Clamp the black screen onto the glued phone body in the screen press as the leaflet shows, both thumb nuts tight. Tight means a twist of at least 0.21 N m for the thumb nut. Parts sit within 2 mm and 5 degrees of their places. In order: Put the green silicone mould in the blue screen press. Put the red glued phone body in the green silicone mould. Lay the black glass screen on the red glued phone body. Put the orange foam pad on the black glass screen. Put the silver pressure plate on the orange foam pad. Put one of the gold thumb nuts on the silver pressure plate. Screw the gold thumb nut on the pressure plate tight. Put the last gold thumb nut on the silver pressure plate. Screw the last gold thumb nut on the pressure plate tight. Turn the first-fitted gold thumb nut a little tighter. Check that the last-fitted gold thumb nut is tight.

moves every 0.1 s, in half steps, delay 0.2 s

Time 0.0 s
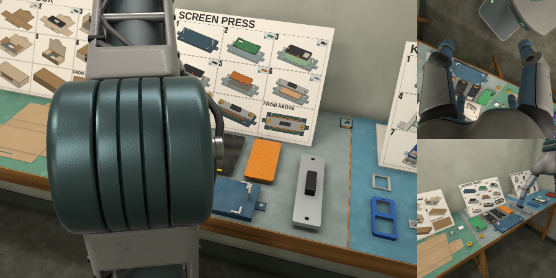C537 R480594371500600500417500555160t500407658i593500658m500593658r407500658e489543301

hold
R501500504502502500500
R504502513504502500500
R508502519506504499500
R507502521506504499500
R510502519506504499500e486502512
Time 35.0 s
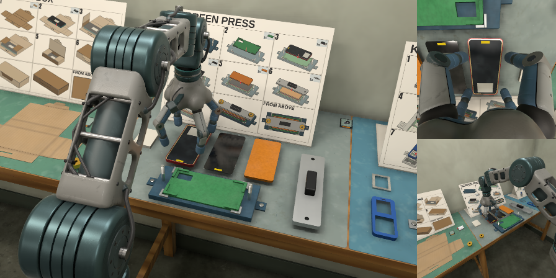C537 R491652455500600500454500589114t500433657i566500657m500566657r434500657e473570387

R500514498m500501500
R500512500
R500510500
R500510500
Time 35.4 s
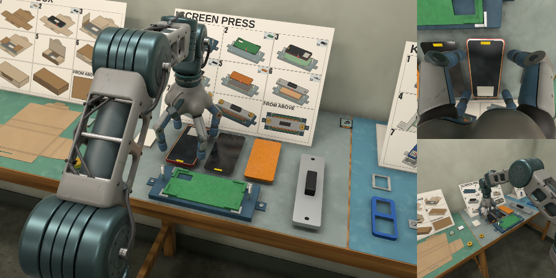C537 R491655455500600500454500589118t500432657i568500657m500568657r432500657e474570388

R502510500
R502510500
R500508500
hold
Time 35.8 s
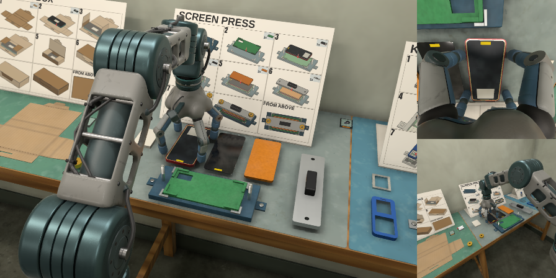C537 R491657455500600500454500589118t500432657i568500657m500568657r432500657e474571388

hold
R500500500
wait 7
R500502500t500507500i493500500m500494500r507500500
Rt500502500i497500500m500497500r503500500
Rt500508500i489500500m500489500r512500500
Rt500513500i480500499m500480499r520500499
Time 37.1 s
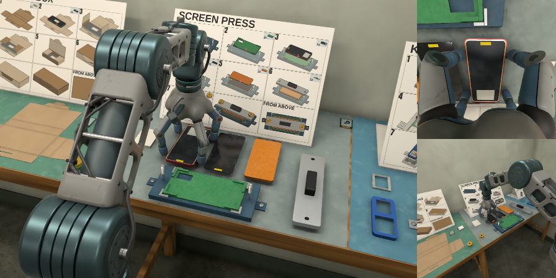C537 R491658455500600500454500589112t500435657i566500657m500566657r434500657e474571388

Rt500518498i473500497m500473497r527500497
hold
Rt500515499m500476497
hold
hold
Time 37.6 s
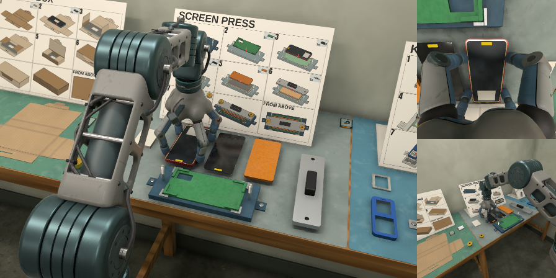C537 R491658455500600500454500589104t500439657i562500657m500561657r438500657e474571388

R500496500
R500492500
R500488500
R500488500
R500488500
R500488500
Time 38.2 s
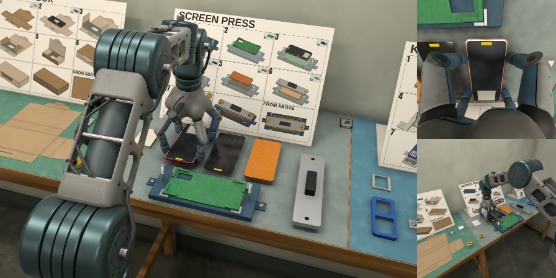C537 R491656455500600500454500589104t500439657i562500657m500561657r438500657e474571388

hold
hold
hold
R500488500
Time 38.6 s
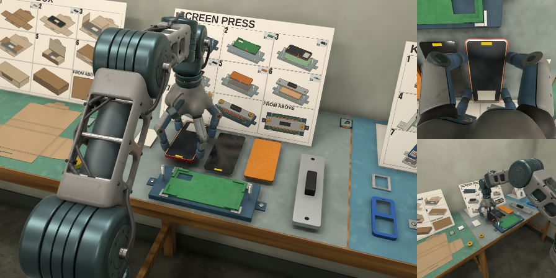C537 R491655455500600500454500589104t500439657i562500657m500561657r438500657e474570388

R500476498
R500474496
R502476496
R503476494500504500500
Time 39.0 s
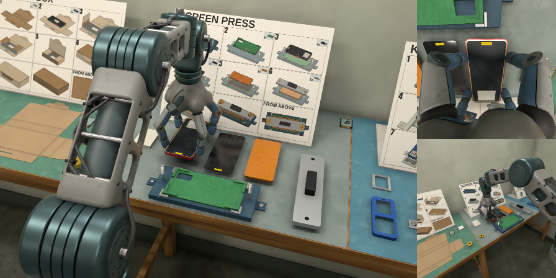C537 R491651454500600500454500589104t500439657i562500657m500561657r438500657e473569387

R503474488500508500500
R504474484500514500500
R506476483500520500500
R506478481500524500500
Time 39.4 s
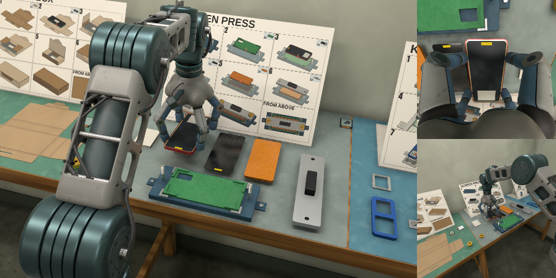C537 R491646452500600500460500592104t500439657i562500657m500561657r438500657e473566384

R509480477500526500500
R509484475500526500500
R510488471498528500500
R512488465498532500500
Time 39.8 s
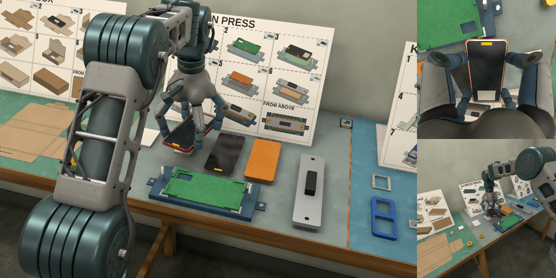C537 R493642448500600501478500597104t500439657i562500657m500561657r438500657e473561380

R513488463500536500500
R512492467500532500500
R509496473500526500500
R509498477500522500500
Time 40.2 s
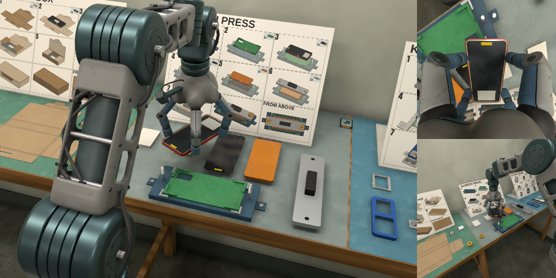C537 R496640440500600500502500600104t500439657i562500657m500561657r438500657e473557374

R509498477498522500500
R507496477498522502500
R505498476500522502500
R507498477500522500500
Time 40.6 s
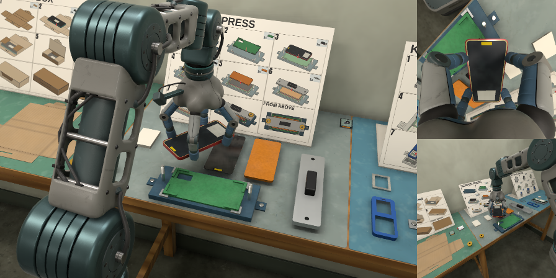C537 R497640436500600500519500598103t500439657i562500657m500561657r438500657e473554371

R509498477500524500500
R507498475500530500500
R508498467500536500500e486488480
R509498463498538500500
